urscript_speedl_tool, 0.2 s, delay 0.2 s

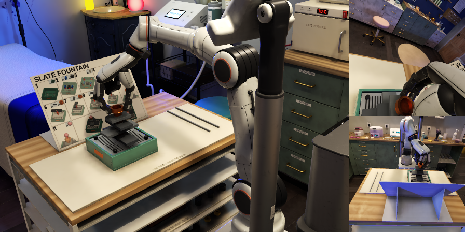R -228 551 1234, 1 100 -2, -99 1 -10, 37, tips 21 36 176, 34 95 177, 9 95 177, -14 59 82, -31 59 74. Base. Camera 740, -2 43 90, 100 5 0

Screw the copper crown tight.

speedl(in_tool([0.000, 0.000, 0.000, -0.02, 0.00, 1.16]), a=5)
rq_move(213)
set_thumb([0.000, 0.000, 0.000])
set_index([0.000, 0.000, 0.000])
set_middle([0.000, 0.000, 0.000])
set_ring([0.000, 0.000, 0.000])
set_little([0.000, 0.000, 0.000])
set_base([0.000, 0.000, 0.00])
